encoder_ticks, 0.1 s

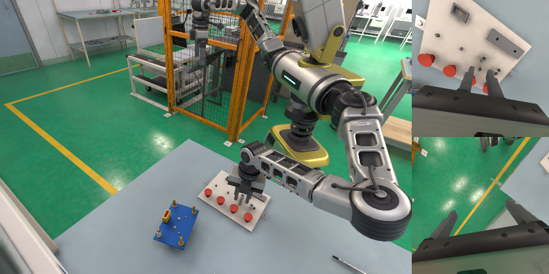R joints -19 125 36 105 -55 92 -147, 377 -317 359, 0 0 -100, 0 100 0, 110. L joints 74 62 -99 128 -111 77 -52, 318 224 50, 0 0 -100, -86 50 0, 28. Torso joints 476. Base. Camera 565 616 647, -20 -76 -61, -98 21 6
1828,3475,2456,3241,1424,3095,370,110,2886,2755,923,3501,788,2921,1461,28,476,0,0,2048

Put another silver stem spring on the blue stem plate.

1828,3476,2456,3240,1424,3095,370,110,2878,2752,920,3495,780,2915,1461,28,476,0,0,2048
